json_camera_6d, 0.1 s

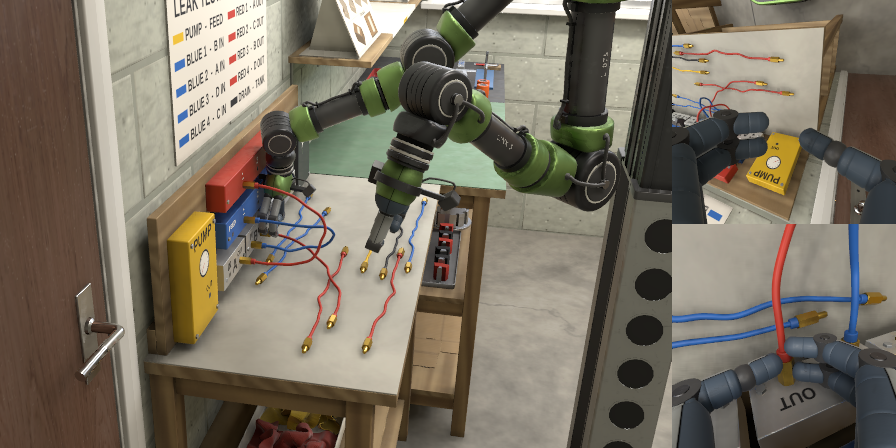R -145 26 1714, -16 98 8, -17 5 -98, 4, tips 0 -10 126, 12 9 132, -12 13 130. L 67 19 1140, -17 65 74, -37 65 -66, 24, tips 0 21 129, 12 -20 130, -12 -20 130. Base. Camera 1614, 2 -92 -40
{"right": {"position": [-0.145, 0.026, 1.714], "rotation": [0.972, 0.172, -0.162, -0.173, 0.051, -0.984], "gripper": 0.004, "thumb": [0.000, -0.010, 0.126], "index": [0.012, 0.009, 0.132], "middle": [-0.012, 0.013, 0.130]}, "left": {"position": [0.067, 0.019, 1.140], "rotation": [0.915, 0.383, -0.129, -0.367, 0.654, -0.662], "gripper": 0.024, "thumb": [0.000, 0.021, 0.129], "index": [0.012, -0.020, 0.130], "middle": [-0.012, -0.020, 0.130]}, "base": [0.000, 0.000, 0.000]}

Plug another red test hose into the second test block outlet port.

{"right": {"position": [-0.152, 0.024, 1.715], "rotation": [0.971, 0.176, -0.162, -0.173, 0.050, -0.984], "gripper": 0.000, "thumb": [0.000, -0.001, 0.121], "index": [0.012, -0.002, 0.125], "middle": [-0.012, 0.003, 0.125]}, "left": {"position": [0.065, 0.019, 1.141], "rotation": [0.916, 0.381, -0.130, -0.366, 0.655, -0.661], "gripper": 0.024, "thumb": [0.000, 0.021, 0.128], "index": [0.012, -0.020, 0.130], "middle": [-0.012, -0.020, 0.130]}, "base": [0.000, 0.000, 0.000]}
